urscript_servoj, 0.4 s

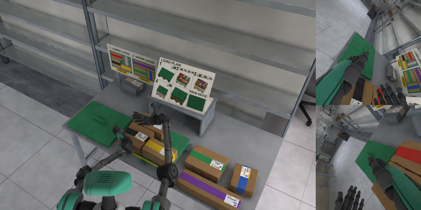R joints 105 9 -35 37 97 -82 44, 714 10 294, -46 86 -23, 84 34 -43, 30, tips 56 104 74, 27 144 97, 4 153 102, -18 145 98, -39 122 86. L joints 87 7 -51 99 -10 -109 158, 690 34 286, 95 -24 -20, -15 -92 37, 28, tips 56 -104 74, 26 -140 101, 4 -153 102, -18 -145 98, -40 -123 85. Torso joints 80. Base. Camera -468 -360 1643, 71 12 -70, 14 -99 -3
servoj([1.8356, 0.1640, -0.6129, 0.6532, 1.6906, -1.4332, 0.7706]) # right
rq_move(176) # right
set_thumb([0.056, 0.104, 0.074]) # right
set_index([0.027, 0.144, 0.097]) # right
set_middle([0.004, 0.153, 0.102]) # right
set_ring([-0.018, 0.145, 0.098]) # right
set_little([-0.039, 0.122, 0.086]) # right
servoj([1.5201, 0.1202, -0.8815, 1.7209, -0.1743, -1.9086, 2.7590]) # left
rq_move(180) # left
set_thumb([0.056, -0.104, 0.074]) # left
set_index([0.026, -0.140, 0.101]) # left
set_middle([0.004, -0.153, 0.102]) # left
set_ring([-0.018, -0.145, 0.098]) # left
set_little([-0.040, -0.123, 0.085]) # left
set_torso([0.080])
set_base([0.000, 0.000, 0.0000])

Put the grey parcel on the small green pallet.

servoj([1.8362, 0.1636, -0.6127, 0.6510, 1.6910, -1.4339, 0.7692]) # right
set_thumb([0.056, 0.104, 0.075]) # right
set_little([-0.040, 0.124, 0.083]) # right
servoj([1.5203, 0.1198, -0.8819, 1.7201, -0.1744, -1.9080, 2.7590]) # left
rq_move(179) # left
set_thumb([0.056, -0.104, 0.075]) # left
set_index([0.027, -0.143, 0.098]) # left
set_ring([-0.017, -0.145, 0.097]) # left
set_little([-0.040, -0.122, 0.085]) # left
set_base([0.040, 0.124, -0.0787])
